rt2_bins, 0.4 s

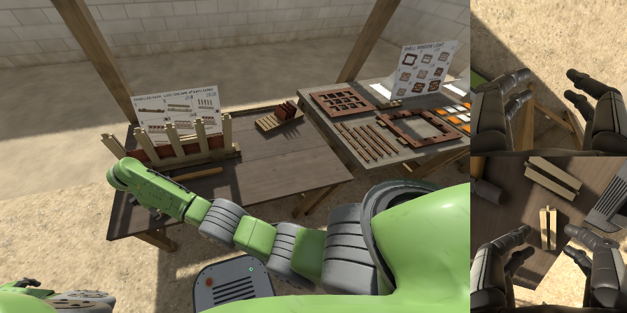R 418 221 804, 0 0 -100, -89 -47 0, 46, tips 19 -31 147, 18 31 147, -18 31 147, -18 -31 146. L 243 692 674, 5 14 -99, 70 70 13, 50, tips 18 33 147, 18 -33 146, -18 -33 146, -18 33 147. Base. Head -14 53. Camera 104 -14 1462, 59 -15 -80, -24 -97 0

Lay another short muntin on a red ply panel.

0 128 128 101 128 128 128 162 128 128 128 128 128 128 128 128 128 128 128 128 128 128 128 128 128 128 154 128 128 128 128 128 128 128 128 128 128 128 128 128 128 128 128 128
